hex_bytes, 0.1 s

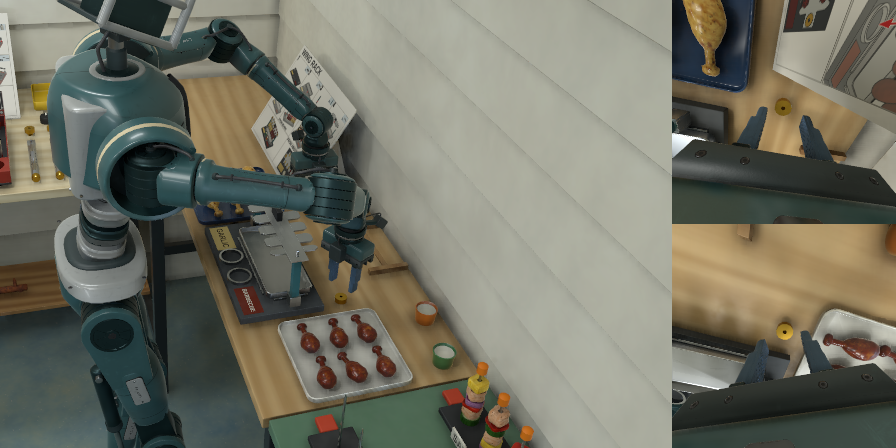R 120 1149 1478, -1 100 0, 76 1 -65, 46. L 42 1149 1821, 0 100 -1, 94 0 34, 46. Base. Camera 1209, 5 56 83, 100 -9 0

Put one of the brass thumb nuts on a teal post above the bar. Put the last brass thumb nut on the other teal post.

7F980388D8008008009427F57F988880180D801948800800800
